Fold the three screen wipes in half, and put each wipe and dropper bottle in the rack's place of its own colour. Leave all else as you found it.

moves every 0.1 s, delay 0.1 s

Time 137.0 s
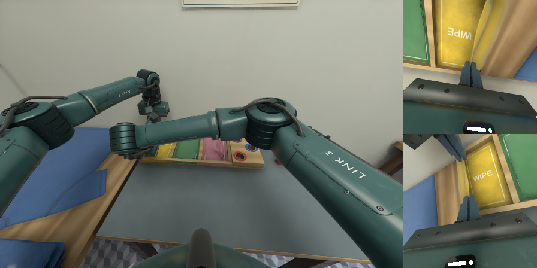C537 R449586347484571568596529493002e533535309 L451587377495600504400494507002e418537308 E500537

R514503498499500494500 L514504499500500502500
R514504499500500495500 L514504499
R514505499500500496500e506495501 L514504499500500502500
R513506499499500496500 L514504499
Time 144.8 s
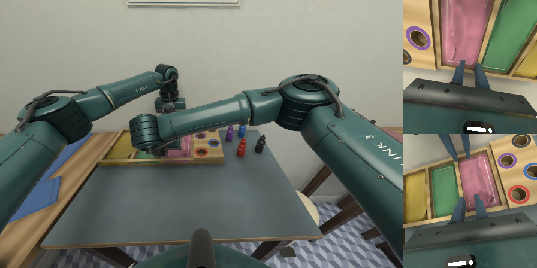C537 R471582344496575566600502504022e546525310 L469583374498600504400498499023e427535310 E500537

R504509503 L502509501500498499500
R504510503500498499500 L502509501500499499503
R502510502 L501510501
R501510501500499500503 L501510501500500500495
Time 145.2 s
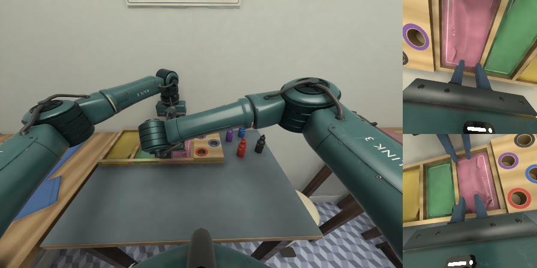C537 R473586345495575566600500508022e549527311 L470587375499600504400499497026e427537311 E500537

R501509501 L500509500
R501509501500500500496 L500508500
R500507501 L500507500
R499505500 L499505500
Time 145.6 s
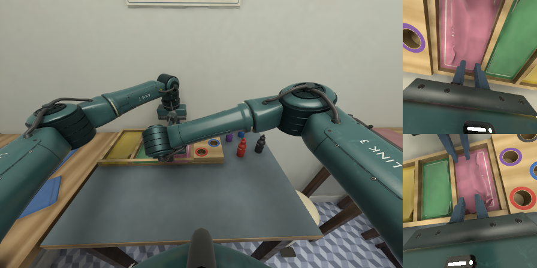C537 R473589345495575566600500508023e549529311 L470591375499600504400499497021e427539311 E500537

hold
R500501500 L500501500
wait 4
L500500500
R500501500 L499501500
R500502500 L499502500
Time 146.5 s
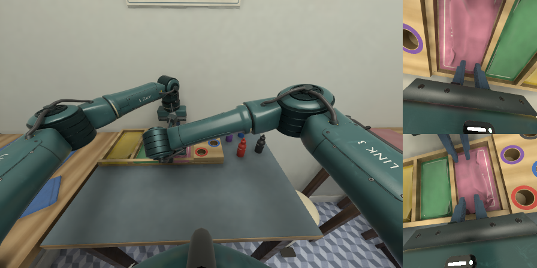C537 R473591345495575566600500508020e549530312 L470592375499600504400499497021e427540311 E500537

R500503500 L500503500
R500503500 L500502500
R500503500 L500502500500499500500
L500502501
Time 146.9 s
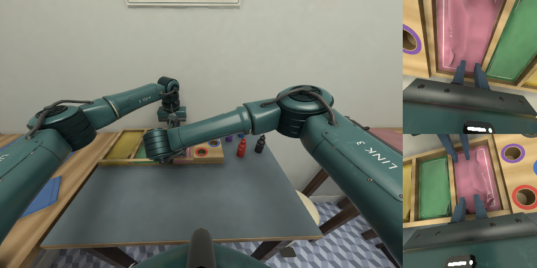C537 R473592345495575566600500508020e548530312 L470593375499600504400499497021e427540311 E500537

R500502500 L500503501
R500502499 L500503500
R500503499
L499502500
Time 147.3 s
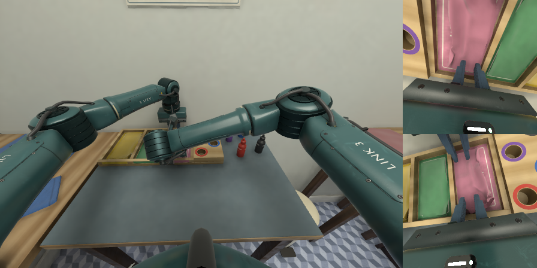C537 R473593345495575566600500508020e548531312 L470594375499600504400499496021e427541311 E500537

R500502500 L500502500
R500503500 L500503500
R500504500 L500503500
R500500500 L499500500
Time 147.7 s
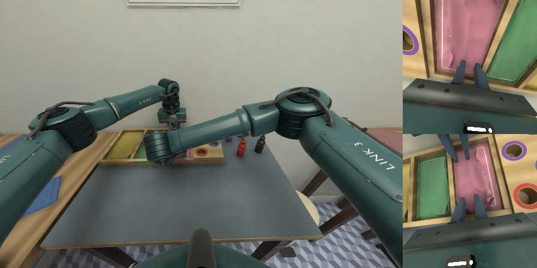C537 R473593345495574567600500508020e548531312 L470595375499600504400499496021e427541311 E500537

hold
hold
L500500500
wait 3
R500501501 L500501500
L500502500
R500502501
R500502501500500499494 L500502500500500500493
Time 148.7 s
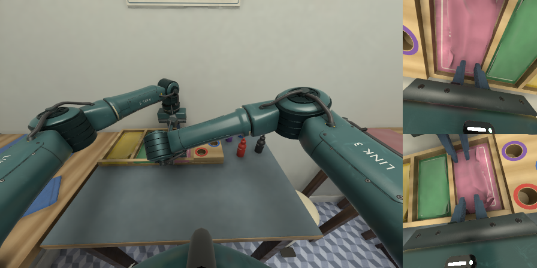C537 R473593345495575566600500508020e548531312 L469595375499600504400499496021e427541311 E500537

hold
hold
L500503501
R500502500499500500496 L500503501500500500497
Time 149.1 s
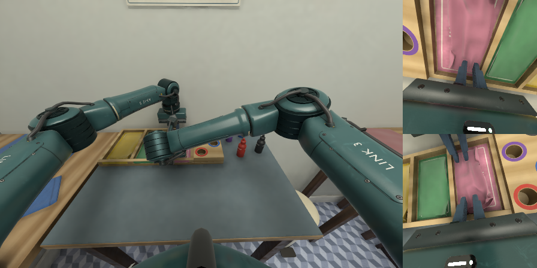C537 R473593346495574567600499508015e548531312 L469595375499600504400499496014e427541311 E500537

L500502500
hold
hold
R500502501500500500497 L500502500500500499497
hold
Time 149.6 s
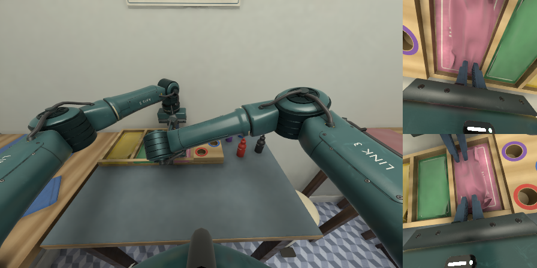C537 R473593346495575566600500508011e548531312 L469595375499600504400499496011e427541311 E500537

hold
R500502500
R500502500500500500497 L499503500500500501497
hold
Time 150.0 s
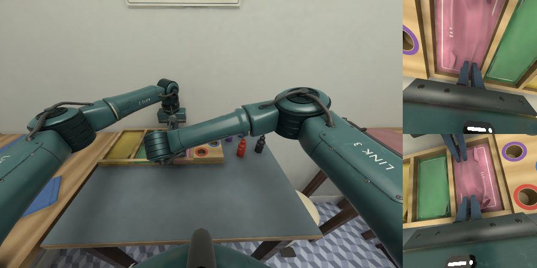C537 R473593346495575566600500508007e548531312 L470595375500600504400500496007e427541311 E500537

R500503500499500500504 L500502500499500500505
hold
R500502500499500500497 L500503500500500500497
hold
